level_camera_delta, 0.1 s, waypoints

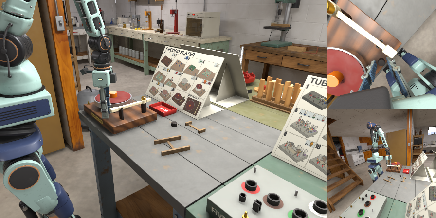R -240 416 925, -1 100 -1, 1 -1 -100, 38. Base. Camera 487, 0 40 92, 100 0 0

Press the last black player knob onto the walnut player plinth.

R501483501500500500499 B500500500
